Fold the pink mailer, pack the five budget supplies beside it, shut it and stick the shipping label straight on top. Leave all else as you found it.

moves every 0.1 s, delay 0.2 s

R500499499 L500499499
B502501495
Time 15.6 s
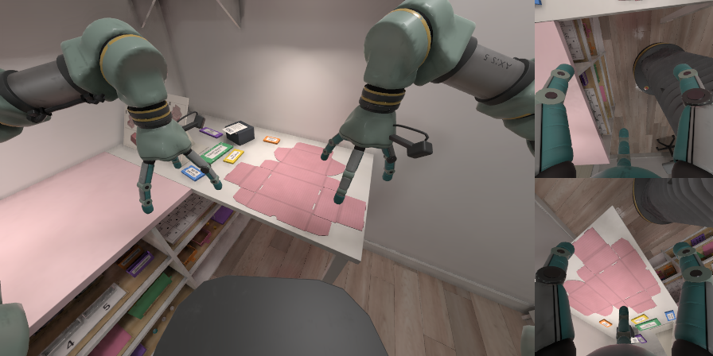C542 R545565327500600500400500504142t500418647i571541647m429541647e606528302 L450571325500600500600500496142t500582647i571459647m429459647e387529301

B507502484
B514504467
B521505451
B527506438
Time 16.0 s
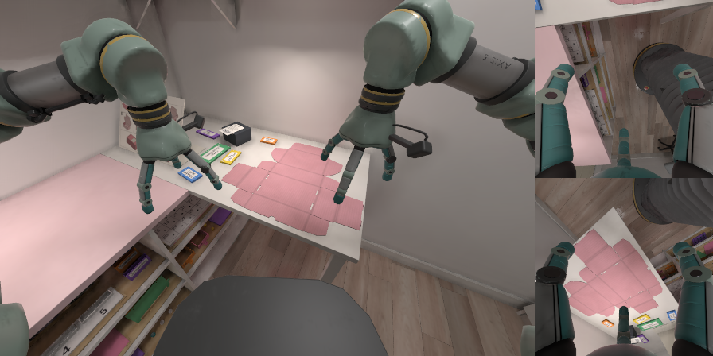C541 R545564327500600500400500504142t500418647i571541647m429541647e606528303 L450571326500600500600500496142t500582647i571459647m429459647e386529300

B531506431
B532507427
B531507427
B529507432
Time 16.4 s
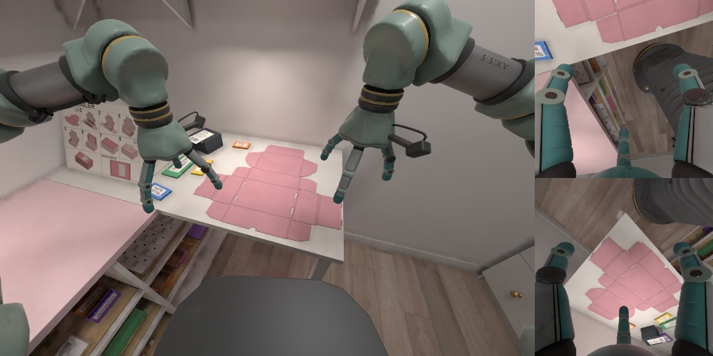C542 R545565327500600500400500504142t500418647i571541647m429541647e606528301 L450571326500600499600500496142t500582647i571459647m429459647e387529301

B525505442
B519504455
B512503471
B506502487
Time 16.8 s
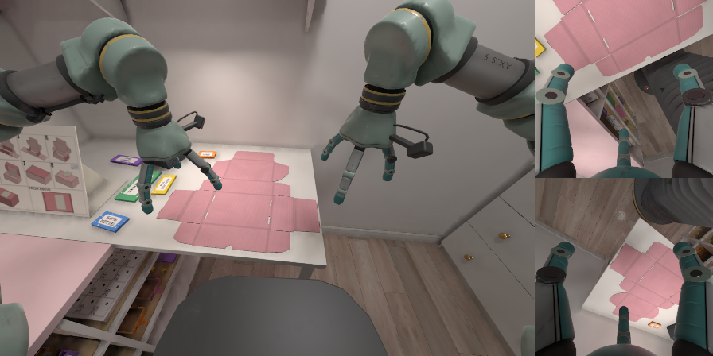C542 R545565326500600500400500504142t500418647i571541647m429541647e605528302 L450571325500600499600500496142t500582647i571459647m429459647e386529297

hold
hold
R500499499
hold
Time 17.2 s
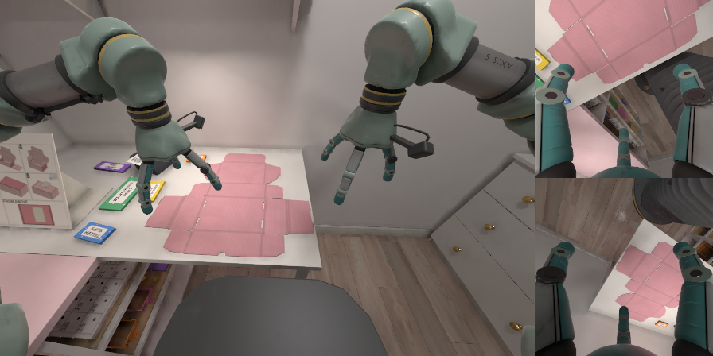C542 R545565326500600500400500504142t500418647i571541647m429541647e606528301 L450571325500600500600500496142t500582647i571459647m429459647e386529301

hold
hold
hold
hold
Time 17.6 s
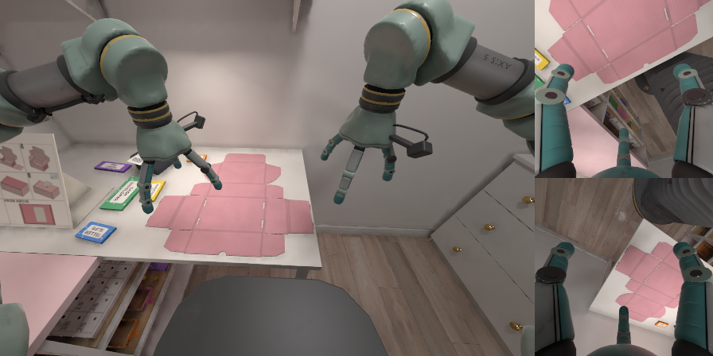C542 R545565327500600500400500504142t500418647i571541647m429541647e606528301 L450571325500600500600500496142t500582647i571459647m429459647e387529301

hold
hold
hold
hold
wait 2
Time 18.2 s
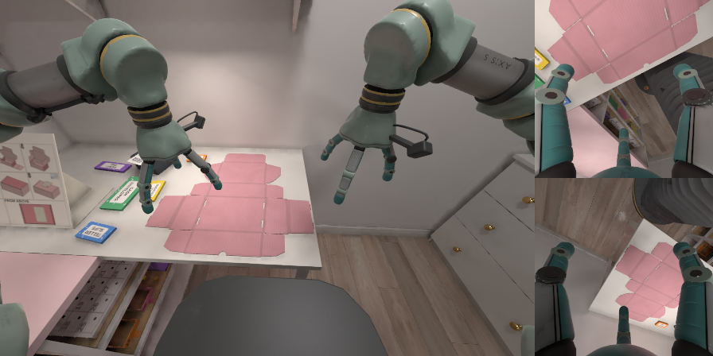C542 R545565327500600500400500504142t500418647i571541647m429541647e606528302 L450571325500600500600500496142t500582647i571459647m429459647e387529301

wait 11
R499500501t500501500i499500500m501500500 L500500501500497500500t500499500i499501500m501501500
R493506509t500509500i492496500m508496500 L497504509500483500500t500491500i492505500m508505500
R486513519500500501500t500512500i490494500m510494500 L493509518500466499500t500488500i490506500m510506500
R481519526500500502500t500511500i491494500m509494500 L489512525499453499500t500489500i490505500m510506500
R478521529t500508499i491495499m509495499 L488514528499447498500t500492500i491505500m509505500
R477521529501500502500t500506500i491495500m509495500 L488515529499446498500t500494500i490505500m510505500
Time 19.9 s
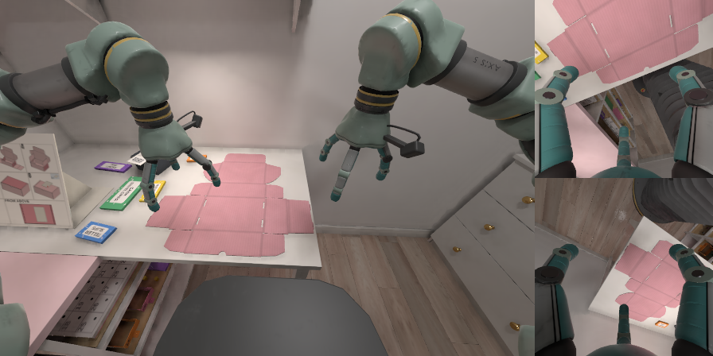C542 R542567331499600500400499504128t500428647i562536647m438536647e603530305 L449573329501600500598499519128t500572647i562464647m438464647e386532302

R476520528501500502500t500505500i491495500m509495500 L488516530500446499500t500495500i490506500m510505500
R476520527501500503500t500506500i490494500m510494500 L488516530499446499500t500495500i491506500m510505500
R477520527t500507500i490494500m510494500 L488516530499446499500t500493500i490506500m510506500
R478521528501500502500t500508500i490494500m510494500 L489515529498446499500t500492500i490506500m510506500
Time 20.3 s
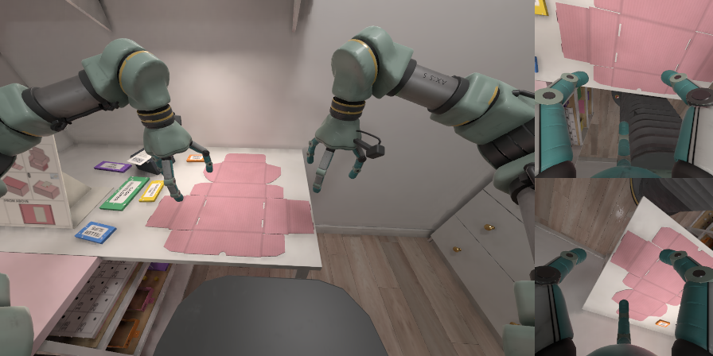C542 R535574339498600500400498504109t500435647i553531647m447531647e597534309 L445577338503600499574498567109t500565647i553469647m447469647e386536302

R478520529501500502500t500508500i490494499m510494499 L489515529498447499500t500492500i490506499m510506499
R478520529501500502500t500508500i490494495m510494495 L489515529498447499500t500492500i490506495m510506495
R478520528501500502500t500508500i490494491m510494491 L489514529498446499500t500492499i489506490m510506490e509520510
R478520528501500502500t500508500i490494488m510494488 L489514529497446499500t500491500i490506488m510506488e510520510
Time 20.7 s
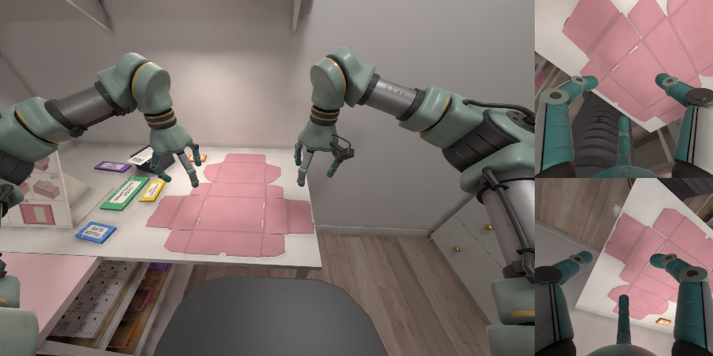C542 R527581349495600500400495504086t500444647i542524647m458524647e589538314 L441583348505600499521500598085t500556647i542476647m459476647e387542304

R478520529501500502500t500511495i496498494m504498494 L489514528497446499500t500489495i496502494m504502494e512521512
R479519528500500502500t500512492i497498495m503498495 L489515528496446499500t500488492i497501495m503502495
R480518526501500502500t500512489 L489515528497447499500t500488489
R482517523501500502500t500509495i496498497m504498497 L489516528496446499500t500491494i496502497m504502497
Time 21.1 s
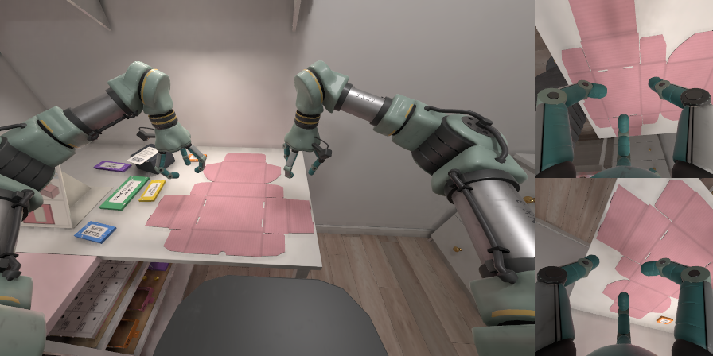C542 R520588359493600500400493504060t500455646i530517636m470517636e580543318 L437588358507600499459504591059t500545646i529483635m471483635e389548307

R484515521501500502500t500509499i489494494m511494494 L489515528496447499500t500491500i489506495m511506495
R487511517t500499502i500501500m500500499 L490513526496451499500t500501502i501500500m499500500
R490508512t500499496i503502501m497502501 L491511523497457499500t500500496
R493505509501500501500t500498495 L493508517498467500500t500502495m494497502e512503508
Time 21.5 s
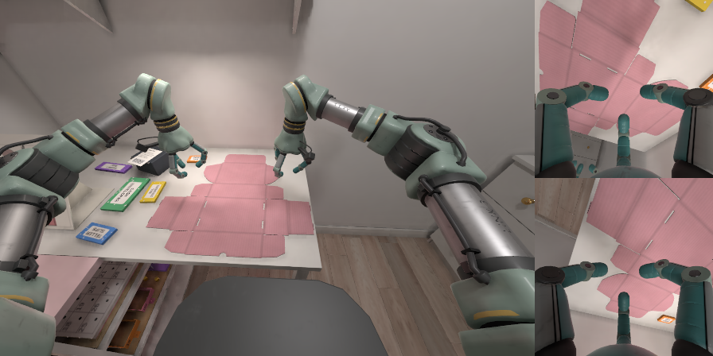C542 R513596368491600500400491504045t500468637i526515632m474515632e570547321 L434595368509600499414508550044t500532637i525485632m475485632e393555310

R495503506 L495504511499477500500
R498502503 L498501505499488500500
L500498501500495500500
L501498499
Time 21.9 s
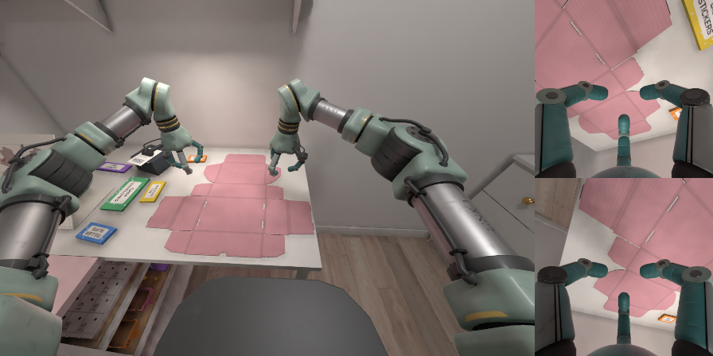C542 R510598372490600501401490504049t500467634i528516633m472516633e565548321 L431598375510599499401510509048t500533634i528484633m472484633e397556312

hold
hold
hold
hold
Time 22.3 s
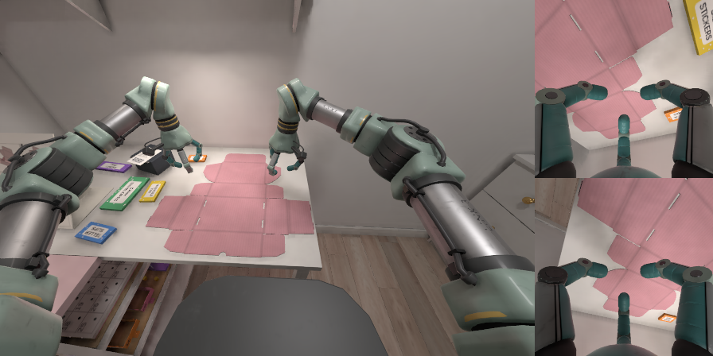C542 R509598372490599501401490504049t500467633i528517633m472517633e564548322 L430598376510599500401510505049t500533633i528484633m472484633e397556313

R502497498 L502497498
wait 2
L501498498
hold
R501499498
hold
R501507498 L501507498
R500525499 L501525498
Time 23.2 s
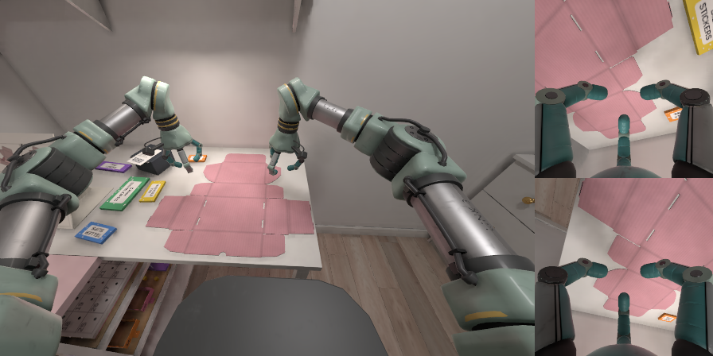C542 R510597372490599501401490504049t500467633i528517633m472517633e565548322 L430598375510599500401510505049t500533633i528484633m472484633e397556313

R499543499500501501500 L500543498
R499555499 L500553499500499500500
R499556499 L501555500
R500555499 L502553500
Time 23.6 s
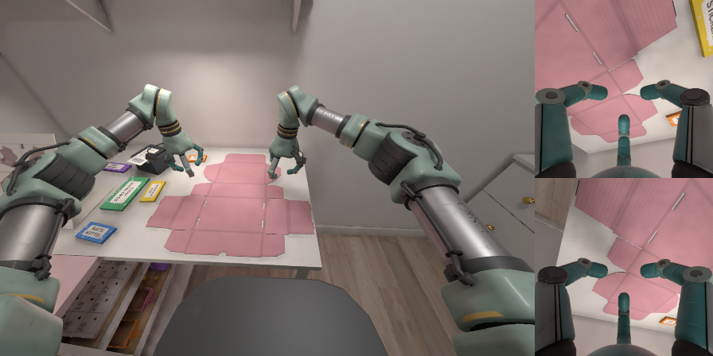C542 R509604372490599501401490504050t500467633i528517633m472517633e565552322 L430604375510599500401510505049t500533633i528484633m472484633e396560312

R500547499 L503545500
R500535498 L502533500
R499520498 L504520500
R496508498 L507509499
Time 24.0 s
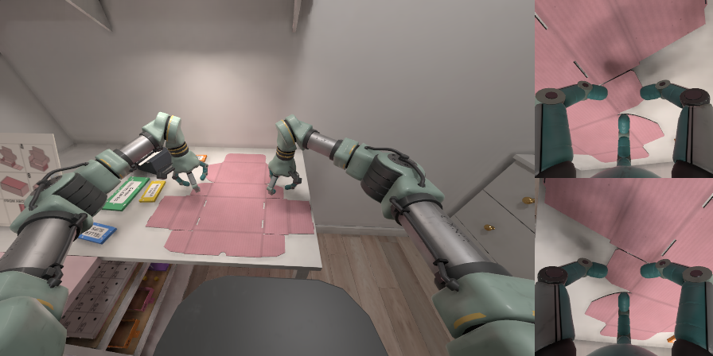C542 R509623372489599501401489505050t500467633i528517633m472517633e565565321 L431623376510599499401510504049t500533633i528484633m472484633e397571311

R492502498 L510502498
R490499499 L512500498
R490497498 L512498498
R493494499t500502500 L509494498
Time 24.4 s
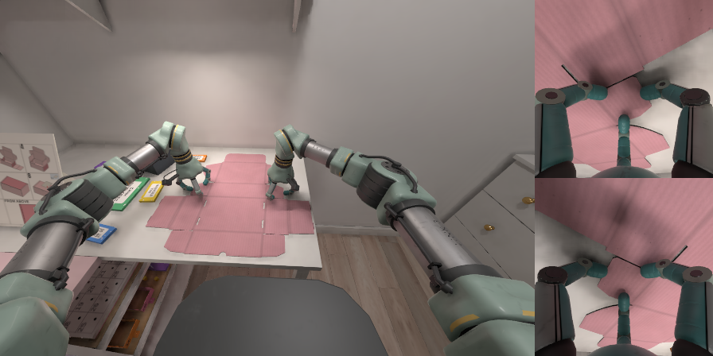C542 R508628372489599501401489505050t500466633i528517633m472517633e563568321 L432628376510599500401510504049t500533633i528484633m472484633e398574311

R495490498 L505489498
R497485499t500502500 L503484498
R496482499 L504481498
R494480499 L507480498
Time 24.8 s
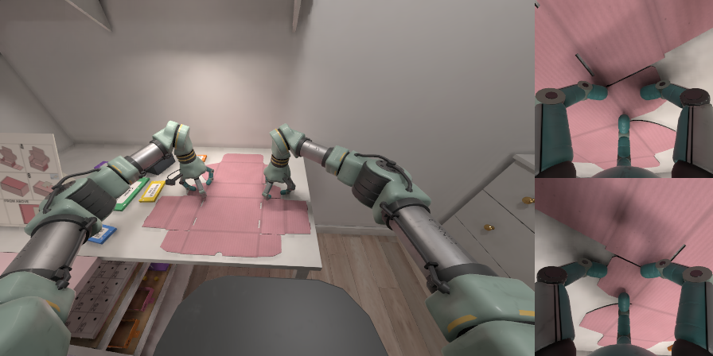C542 R505627372489599501401489505050t500467633i528517633m472517633e561567321 L435627376510599500401510504049t500533633i528484633m472484633e400574312

R492480499500500501500t500499500 L510480498500500499500
R490480500500500503500 L512480499500500497500
R487481500500500505500 L515480499500500495500
R485481500500500508500 L518481498500500492500
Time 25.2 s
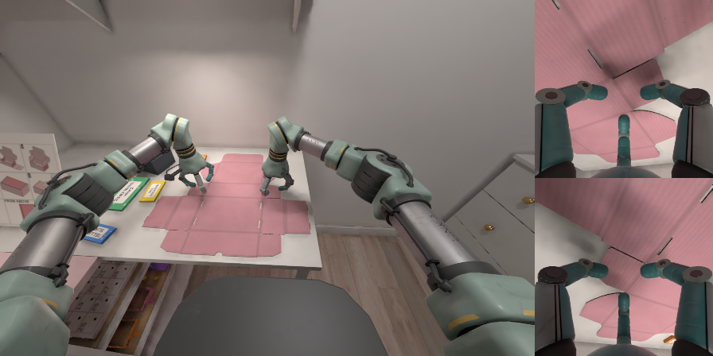C542 R503621372489599501401489505049t500468634i528517633m472517633e559564322 L437621376510599500401510504049t500533633i528484633m472484633e400571312

R482483499501500511500 L520484497499500490500
R481488499501500512500 L521488497499500488500
R480494500501500512500 L522494497499500488500
R481500500501500512500 L522500498500500488500
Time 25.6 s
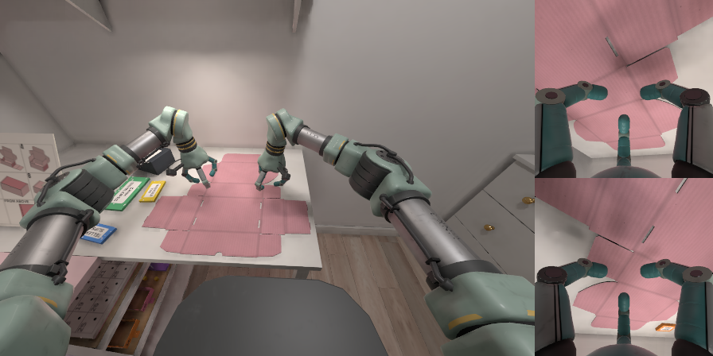C542 R496615373480598501402479505050t500467633i528517633m472517633e559562322 L443615375520598499402520504049t500533633i528484633m472484633e401570313

R481505500500500512500e494522497 L521504498500500488500
R480507499501500512500 L521505498500500488500
R479508499501500513500 L521506497499500488500
R480508499501500513500 L521507497499500488500
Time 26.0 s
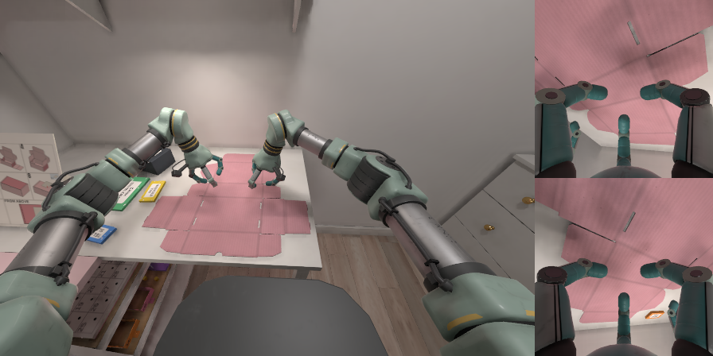C542 R490615373468595502405468504050t500467633i528517633m472517633e558566322 L449615375532595499405532504049t500533633i528484633m472484633e401573313

R483509499501500512500 L519509497500500488500
R486510499500500509500 L516510498500500490500
R490510499501500507500 L512511498500500493500
R492510499 L509510499
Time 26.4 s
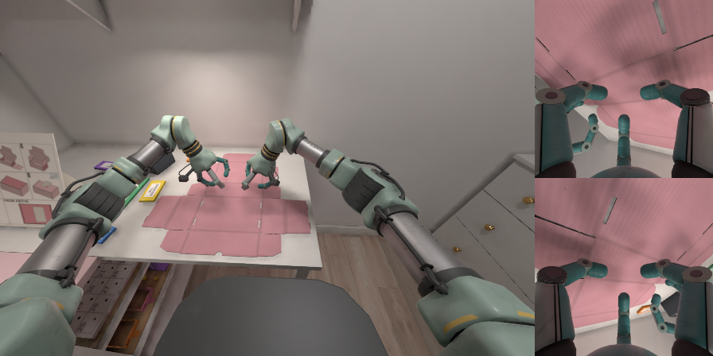C542 R483618373455589502411455504050t500467633i528517633m472517633e557574320 L456617375544590498410544504049t500533633i528484633m472484633e403579312

R495509499 L506509498
hold
hold
L501499499
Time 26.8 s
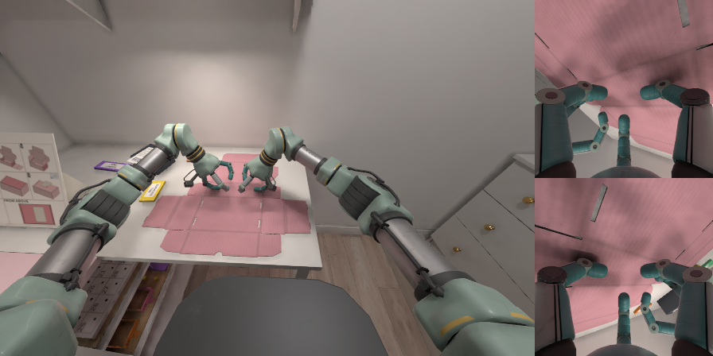C542 R479621373450586503414450504050t500467633i528517633m472517633e556578319 L460621374550587498413550504049t500533633i528484633m472484633e404583311

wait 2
R503474499499500494500 L498473499500500506500e504483508
R504452496500498489500 L494448499501501512500
R503442485502490486500 L487436498503504518500
R503456470505481485500 L481445495504509522500
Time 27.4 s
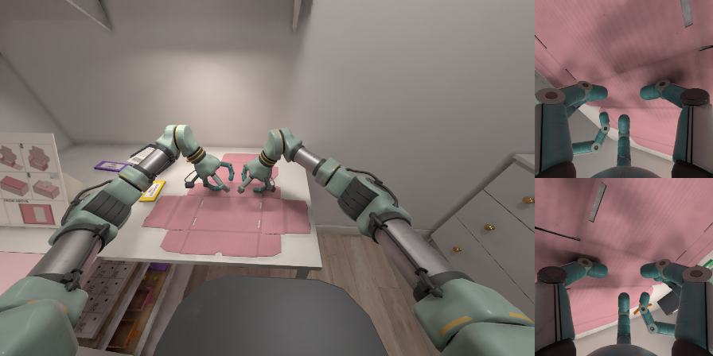C542 R479621373451587502413450504050t500467633i528517633m472517633e555577319 L460621374549587498413549503049t500533633i528484633m472484633e404583312

R501476459506473487500 L485466491505518520500
R500491454507468489500 L494483489505527516500
R499501451507466491500 L503495487505534511500
R498504451507465492500 L509500486505537509500
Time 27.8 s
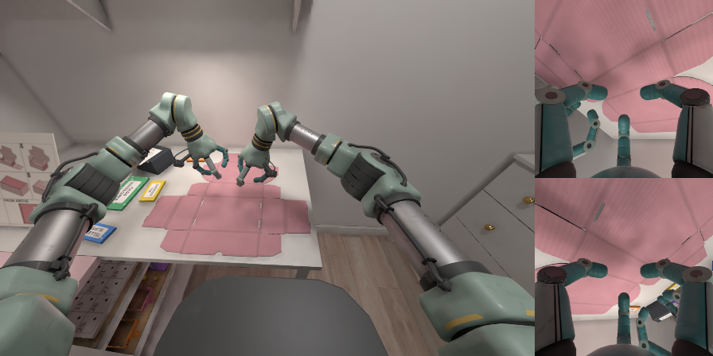C542 R480606366465594500407465487050t500467633i528517633m472517633e554562322 L454602374529596498405529513049t500533633i528484633m472484633e404565316

R498505450507465492500 L512501485506537508500
R498505450507465492500 L513502484505537507500
R499505450507465492500 L512502485505536506500
R500505450507465492500 L512504485505536506500
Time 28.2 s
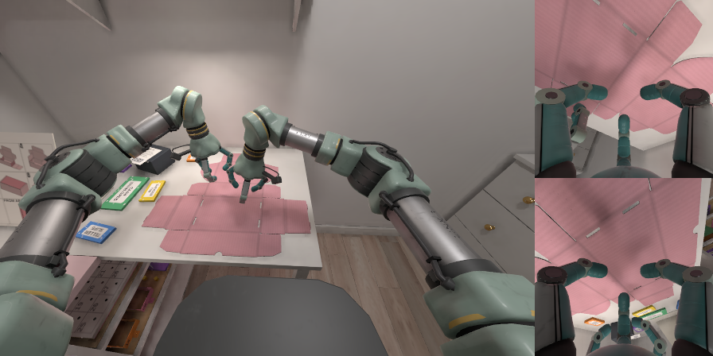C542 R480607350476597496417477449050t500467633i528517633m472517633e557559322 L455602369515599496416515551049t500533633i528484633m472484633e405559317

R500506449507466492500 L511505486505534506500
R500506448507466492500 L510507487504533506500
R500506448507466491500 L509510488503531505500
R500506449506466491500 L508513490503530504500
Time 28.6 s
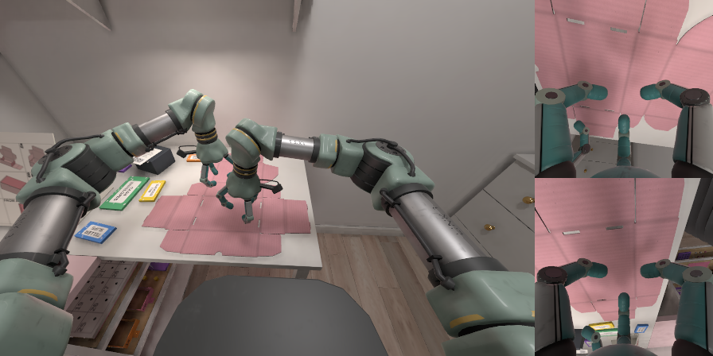C542 R480609332488599498447492416050t500467633i528517633m472517633e556555322 L459604364505600497447505585049t500533633i528484633m472484633e406556318

R500512453506468492500 L506521492503528502500e501512500
R499520458505472494500 L504527494502526501500e500518499
R500528472504481496500 L502531496501523501500
R500530484 L501530498500520500500
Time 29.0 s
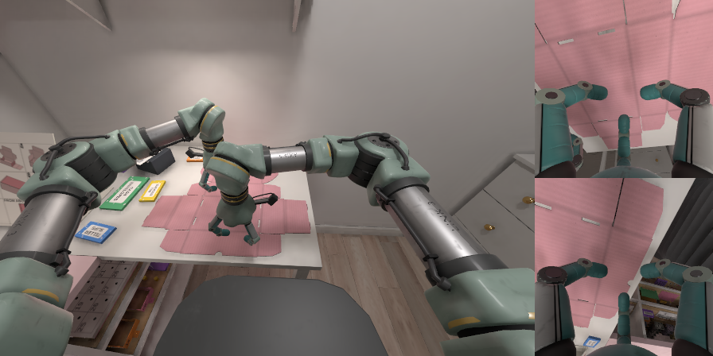C542 R480613316498600503483503402050t500467633i528517633m472517633e550552323 L461609362500600500479500598049t500533633i528484633m472484633e406558318

R501526494 L501524499500515500500
R501518497 L501517499500510500500
R501509499
R501503499500500500500
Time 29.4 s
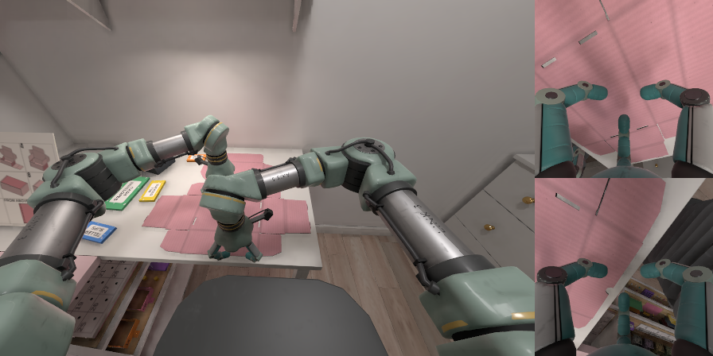C542 R480622311500600505495505400050t500467633i528517633m472517633e548556322 L462619361500600500500500600049t500533633i528484633m472484633e406562318

hold
hold
R499503499 L499502499t500501502i503498505m496498505
R498506500 L498505499t500506509i509495513m491494513
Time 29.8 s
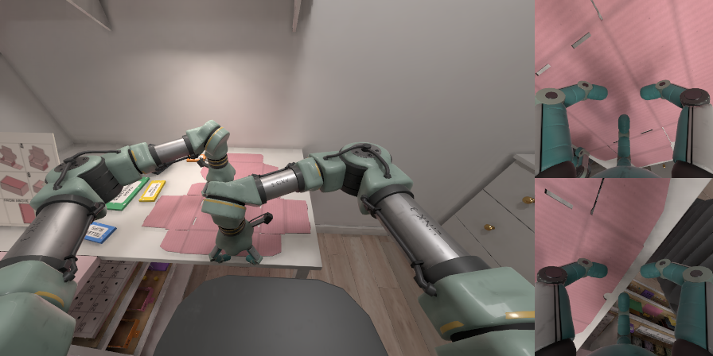C542 R480624311500600505495505400050t500467633i528517633m472517633e547558322 L462621361500600500504500600049t500533633i528484633m472484633e406563318

R497509501 L497508500t500518513i517490513m483490513
R497509502500499500500 L497509500t500517510i514492508
R497509501 L497509499
R497508501 L497509498
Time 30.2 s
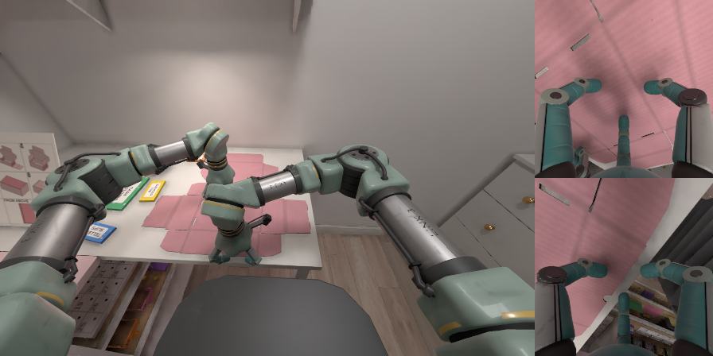C542 R479627311500600505495505400050t500467633i528517633m472517633e546559322 L461623361500600500504500600081t500547646i543475646m457475646e406565317

R498505503 L497508498
R499503506 L497511498t500503500i489506499m512506499
R500502508 L497511499t500502500i502499500m500499500
R501502509501500500500i500499501 Lt500501500i502498501
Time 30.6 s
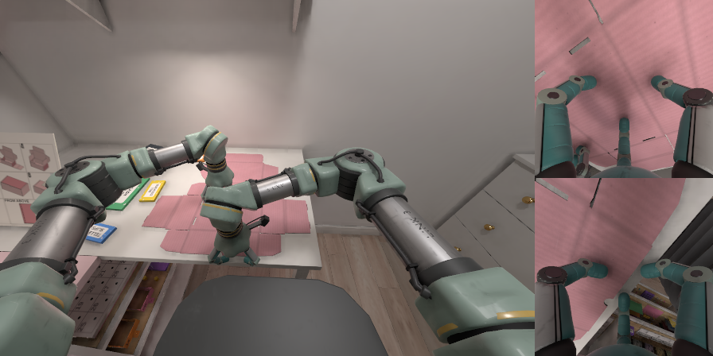C542 R478629312500600505496505400049t500468633i528517633m472517633e545561323 L460625362501600500504500600087t500551646i544475646m454475646e405566317

R501501507506500500500m500499501 Lm500497501
R501500505511500499500m499499501e496496500 Li504497502
R500499503517500499500t500499501
R500499502520501499500i501496501m499496501 Lt500501500i505498502m501498501
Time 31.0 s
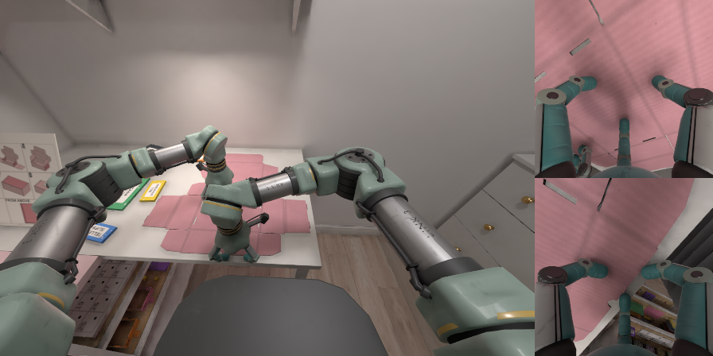C541 R477629314500600508496508400050t500468633i528519633m472519633e545560323 L459625363500600500504500600088t500552646i543474645m454474646e405566318

R500499501522501499500
R501499501522501499500i501495501m499495501 Li506497502
R501497501520500499500i501494501 Li507497502
R501495501516500500500m499495501 Lm501497501
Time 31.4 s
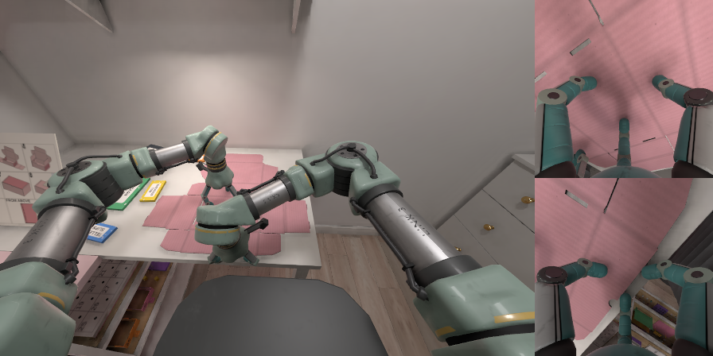C541 R477628314501596529496529404051t500467634i528519633m472519633e541557323 L459625363500600500504500600088t500553646i543474646m454474646e405566318

R500491502512500500500i501495501m499495501 Li507497502
R500488502509500500500
R500489502m499495500
Rm498495500 Li507498501m500498501
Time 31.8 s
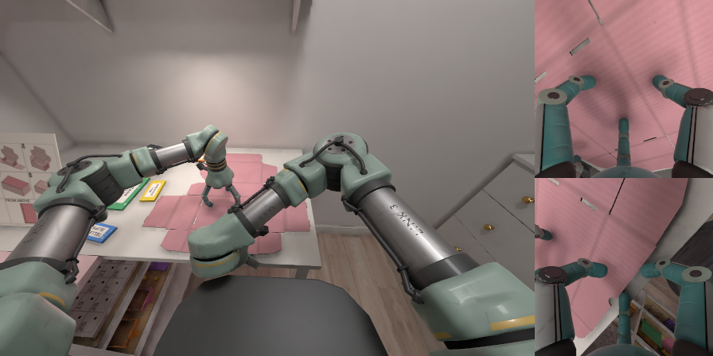C541 R477625314501589546497546411050t500467634i529517634m472517634e533551321 L459625363500600499504501600089t500553646i545473647m454473646e406565318

hold
R500498502501501500500i500496499 L498511497m500498502
Li507497501
Rm499495499
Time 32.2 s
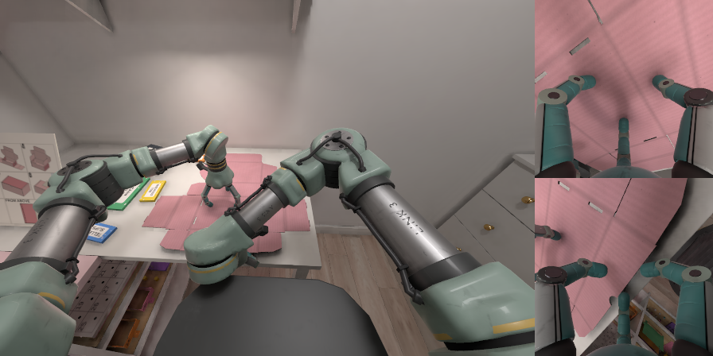C541 R477624314501588548497548412050t500467634i529516634m472517634e532549321 L459625363500600500504500600089t500553646i545474647m455474646e406565318

R500494505501500500500i499497499
R502487506502499500500i499500499m500499499 Lm499497501
R502480509502498500500i499503500m501503500
R502476512m501504500
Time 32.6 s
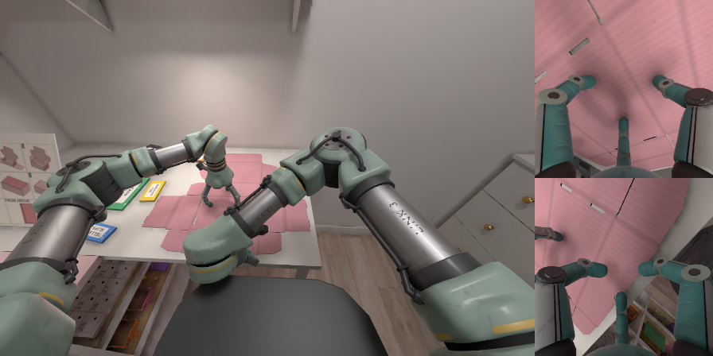C542 R477623315502588548496548413048t500467634i529513633m471512633e532549321 L459625363500600499504501600089t500553646i545474647m455474647e405565318

R501476518
R501477523 Li508497501
R501482527 Lm498497500
R501487529
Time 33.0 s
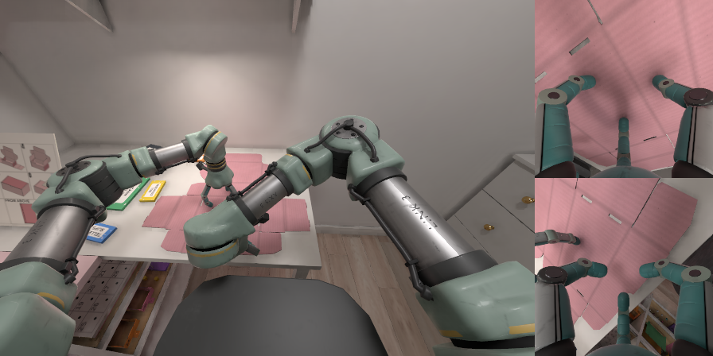C542 R478616320501587550498550413049t500467634i528516633m472516633e535544321 L459625363500600500504500600089t500553646i545474647m455474647e405565318

R501495531
R502501531
R502506532
R501507533
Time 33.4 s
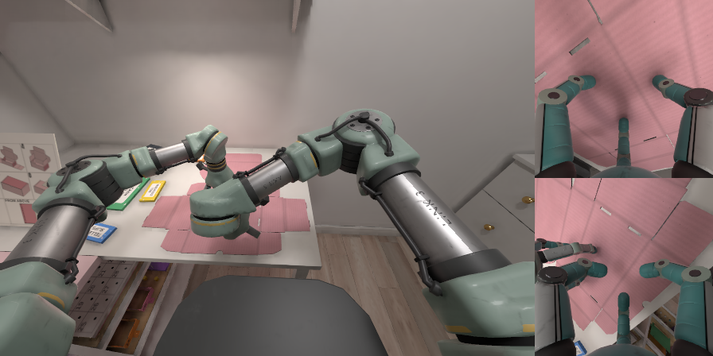C542 R478612329501587550498550413049t500467634i528516633m472516633e540541321 L459625363500600500504500600089t500553646i545474647m455474646e405565318

R500507532
R500509529 Li509497500m498497501
R501511523
R501512518
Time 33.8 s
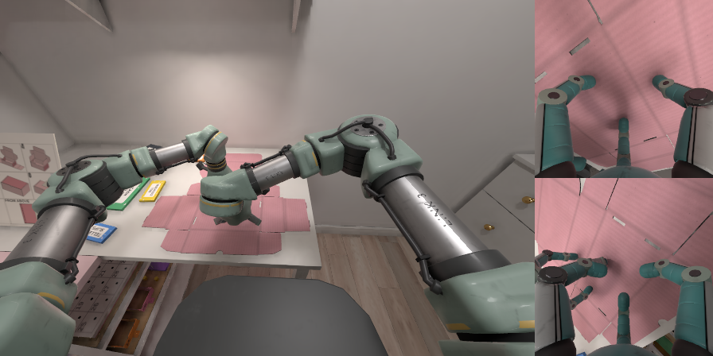C542 R478615340501587549498549413049t500467634i528516633m472516633e543544322 L459625362500600500504500600089t500553646i545474647m455474646e405565318

R501509512 Lm497497501
hold
Li509497501
hold
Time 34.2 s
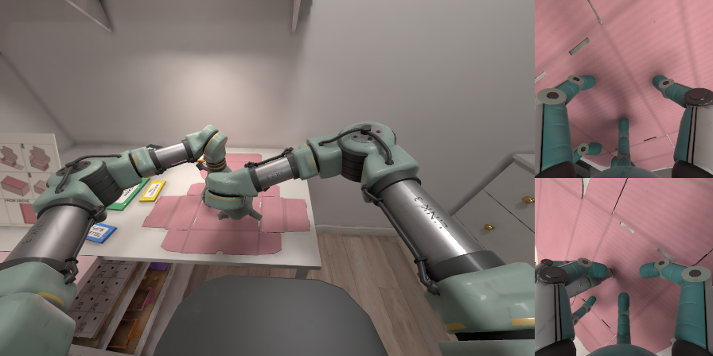C542 R478619346501587550498550413049t500467634i528516633m472516633e544547322 L459625362500600500504500600089t500553646i546473646m455474646e405565317

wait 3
R499500501
Li510497501
Lm496497501
hold
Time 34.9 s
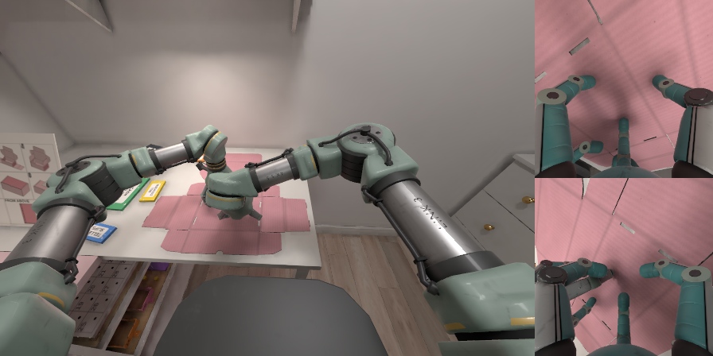C542 R478619347501587550498550413049t500467634i528516633m472516633e545548323 L459625362500600500504500600089t500553646i545474646m455474646e405565317

hold
R500496474497500500500 L498509497
R500493449495500500500 L498508496
R499490427492500500500 L498508492
R498491422491500500500 L498508487m496496501
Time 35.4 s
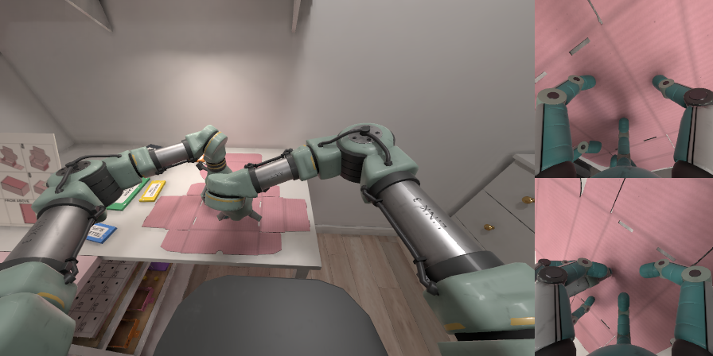C542 R478618340501588547498547412049t500467634i528516633m472516633e544547322 L459625362500600499504501600089t500553646i546474646m455474647e405565317

R497496421488500500500 L498508483
R497504424486500500500 L498508481i508494501
R498513440487500500500 L498509480
R499520458490500500500 L499509480i505494500m498495500
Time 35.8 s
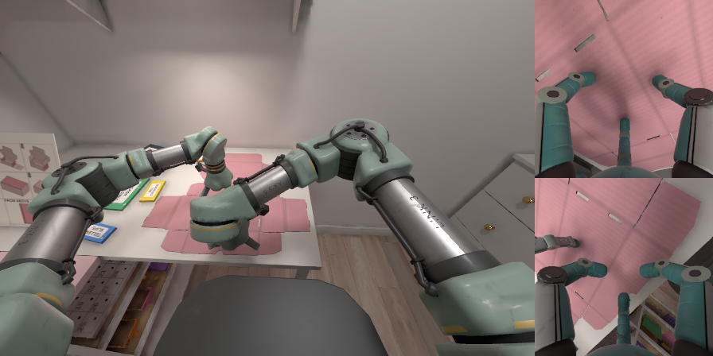C542 R478617317500592539498539408049t500467634i528516633m472516633e540545321 L459625360500600500504500600091t500553646i550477647m453475647e404565316

R500519476494500500500 L499509480m499495500
R500515486496500500500 L499509481i502494500m500495500
L499509485i499495500
R500503497 Li497495501m501495501
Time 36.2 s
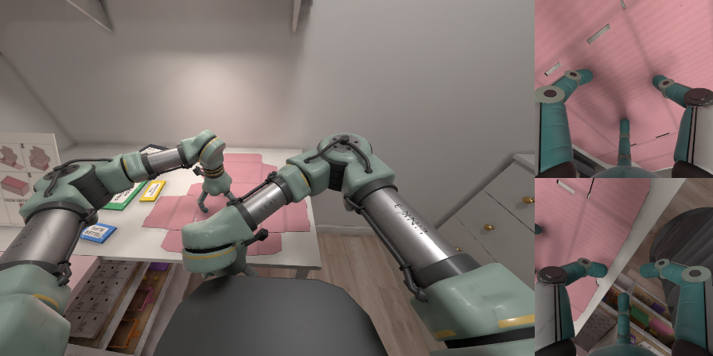C542 R477623303500596529498529404049t500467634i528516633m472516633e536552321 L459625354500600500504500600096t500553646i554475646m451474647e401566315

Li495496501m502496501
Li494496501
Li492496502m503496501
Li491496502m504496501
Li489496502
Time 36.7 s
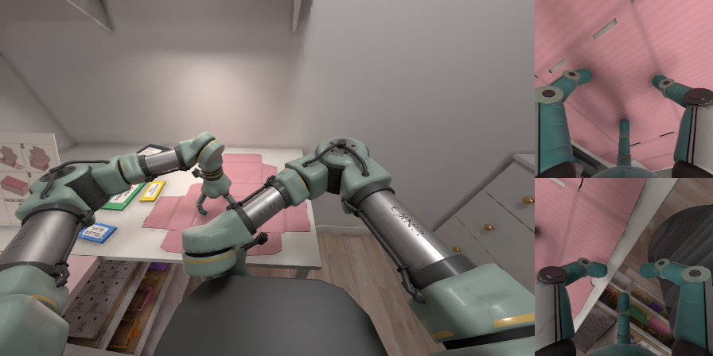C542 R477624302500596527498527404049t500467634i528516633m472516633e535554321 L459625352500600500504500600096t500553646i554475646m451473647e400566314

Li488496501m505496501
Li487496501m506496501
Li486496501
R502499500 Li486496500m507497500
Li485497500
Lm508497500
